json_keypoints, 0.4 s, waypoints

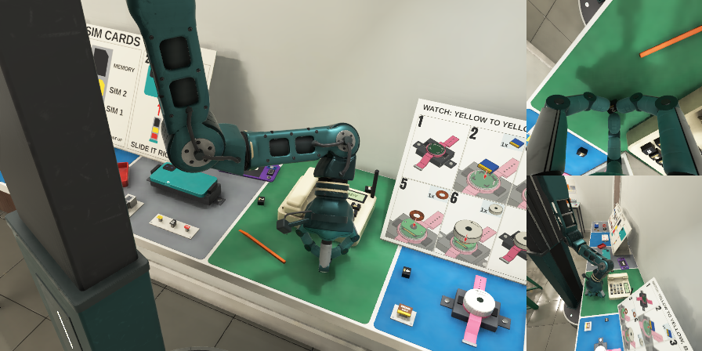R 274 -164 21, 0 0 -100, 80 60 0, 14, tips 0 -16 137, 11 6 136, -15 9 137. Base. Camera -268 -554 734, 55 57 -61, 72 -69 0
{"arm": {"points": [273.8, -163.8, 141.4, 260.3, -174.0, 21.4, 287.7, -153.4, 21.5], "thumb": [0.0, -16.1, 137.0], "index": [11.0, 6.4, 135.8], "middle": [-15.0, 8.7, 136.9]}, "base": [0.0, 0.0, 0.000]}

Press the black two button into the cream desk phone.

{"arm": {"points": [340.0, -130.8, 181.0, 332.3, -137.2, 61.0, 346.9, -123.5, 61.0], "thumb": [0.0, -9.5, 132.8], "index": [5.1, 3.4, 131.9], "middle": [-5.9, 3.6, 130.8]}, "base": [0.1, 0.0, 0.000]}
